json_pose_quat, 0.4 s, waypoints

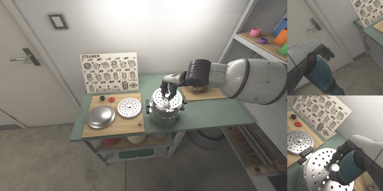R 612 -210 204, 0 0 -100, 97 26 0, 21, tips 21 37 153, 34 77 155, 8 80 154. L 498 665 263, 0 0 -100, -100 0 0, 119, tips 21 14 152, 30 -130 154, 6 -130 154. Base. Head -8 47. Camera 184 -11 684, 68 -9 -73, -14 -99 0
{"right": {"position": [0.612, -0.210, 0.204], "rotation": [0.001, -0.609, -0.793, -0.002], "gripper": 0.021, "thumb": [0.021, 0.037, 0.153], "index": [0.034, 0.077, 0.155], "middle": [0.008, 0.080, 0.154]}, "left": {"position": [0.498, 0.665, 0.263], "rotation": [0.000, 0.707, -0.707, 0.000], "gripper": 0.119, "thumb": [0.021, 0.014, 0.152], "index": [0.030, -0.130, 0.154], "middle": [0.006, -0.130, 0.154]}, "base": [0.000, 0.000, 0.000], "head": [-0.139, 0.821]}

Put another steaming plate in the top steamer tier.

{"right": {"position": [0.611, -0.209, 0.178], "rotation": [0.005, -0.609, -0.793, -0.009], "gripper": 0.006, "thumb": [0.024, 0.060, 0.146], "index": [0.032, 0.066, 0.151], "middle": [0.008, 0.071, 0.150]}, "left": {"position": [0.498, 0.664, 0.263]}}
